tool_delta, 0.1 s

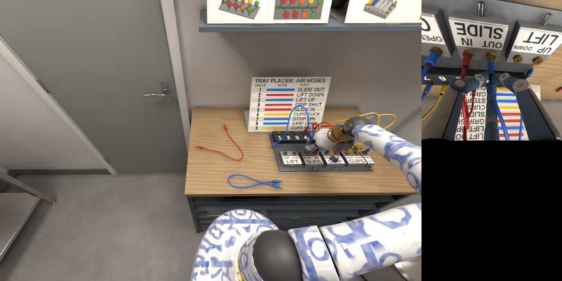R 475 636 507, -7 90 42, -92 -23 33, 6, tips 0 -14 149, 8 5 147, -9 5 148. Base. Head 0 50. Camera 736, 0 77 64, 100 0 0

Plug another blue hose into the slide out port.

R500500500500500500494t500502499i497491496m502500499
